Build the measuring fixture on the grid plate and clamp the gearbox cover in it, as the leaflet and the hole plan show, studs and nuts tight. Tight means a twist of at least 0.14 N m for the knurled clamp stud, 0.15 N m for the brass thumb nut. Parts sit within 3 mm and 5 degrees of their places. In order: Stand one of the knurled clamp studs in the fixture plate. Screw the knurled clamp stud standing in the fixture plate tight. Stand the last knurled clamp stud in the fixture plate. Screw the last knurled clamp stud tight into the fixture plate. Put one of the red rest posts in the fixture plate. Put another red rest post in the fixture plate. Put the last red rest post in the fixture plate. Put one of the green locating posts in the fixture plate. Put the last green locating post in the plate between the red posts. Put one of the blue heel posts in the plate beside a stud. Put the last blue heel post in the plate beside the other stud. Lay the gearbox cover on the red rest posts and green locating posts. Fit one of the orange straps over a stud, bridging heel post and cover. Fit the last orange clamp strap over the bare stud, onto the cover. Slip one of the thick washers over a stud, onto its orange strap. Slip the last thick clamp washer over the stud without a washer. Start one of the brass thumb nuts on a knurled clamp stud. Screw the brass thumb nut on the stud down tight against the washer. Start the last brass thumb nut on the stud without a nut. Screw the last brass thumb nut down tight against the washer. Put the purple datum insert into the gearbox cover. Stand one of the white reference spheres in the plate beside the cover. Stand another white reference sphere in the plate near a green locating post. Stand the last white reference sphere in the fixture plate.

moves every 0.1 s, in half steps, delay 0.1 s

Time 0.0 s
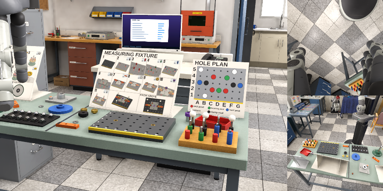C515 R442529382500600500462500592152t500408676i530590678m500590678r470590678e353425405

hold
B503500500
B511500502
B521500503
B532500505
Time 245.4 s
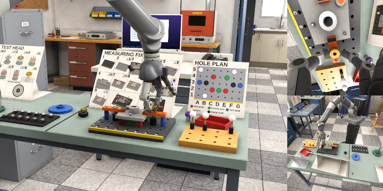C515 R509587548503600508535492593033t500471675i530622660m500527678r470625657e444462491

R501500499500398500500
R500500500500398500500
R500500500500398500500i500503497
R500502500499398501500
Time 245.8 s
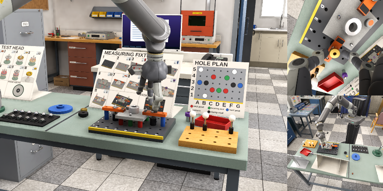C515 R509587547497600508458492590033t500471675i530622660m500527678r470625657e451466485

R500500500499398501500
R501500501500398500500i500503497
R501500501500420500500
R500502500500460500500
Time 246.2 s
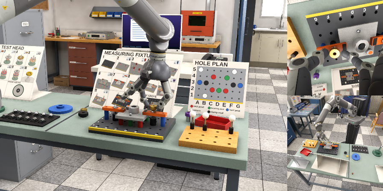C515 R509587547492600503407492536033t500471675i530620661m500527678r470625657e455471483

Ri500503497
hold
Ri500503497
Rt500504500i500506495m500495500
hold
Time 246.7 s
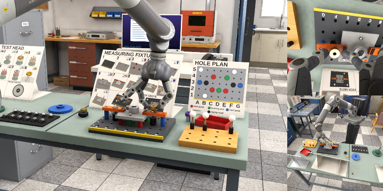C515 R509587547492600502404492526033t500471675i530618662m500527678r470625657e455471483

Rm500495500
Rt500498500m500495500
Rt500504499i500501499m500493498r500499501
Rt500510497i500497503m500485494r500494505
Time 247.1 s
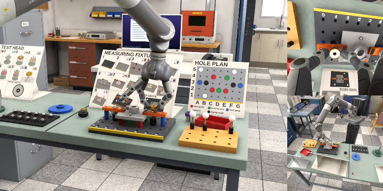C515 R509587547492600502404492526027t500472676i530624658m500522678r470624657e455471483

Rt500517494i500492506m500478490r500493506
Rt500516495i500490508m500479491r500492506
R500498500500512500500m500478491r500492506
R500498500500534500500i500492506r500492506
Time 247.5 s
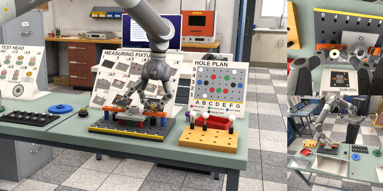C515 R509587547492600503405492530023t500474675i530615665m500521678r470616664e455471483

R500498500500560500500i500492505r500492505
R499498499501584501500i500492505r500492505
R500498497501598501500i500493504r500492505
R500498497500600500500i500493504r500492505
